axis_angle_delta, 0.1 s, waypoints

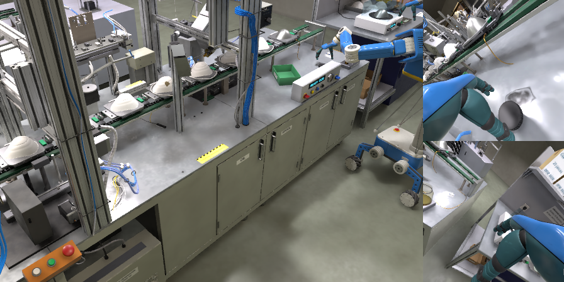R 421 -296 323, 0 0 -100, 100 0 0, 96, tips 15 -12 123, 21 106 124, 4 106 125. L 643 278 75, 0 0 -100, -64 -77 0, 94, tips 15 8 124, 21 -101 126, 4 -102 126. Base. Camera -1034 2516 1281, 65 -47 -59, -59 -81 0

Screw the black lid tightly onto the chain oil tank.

right position: 0.0 0.0 0.0
left position: 0.0 0.1 -0.1; rotation: -0.82 -0.03 -0.57 0.2; gripper: 9.4; thumb: 0.0 0.0 0.0; index: 0.0 0.1 0.1; middle: 0.0 0.0 0.0
base: 0.0 0.0 0.0
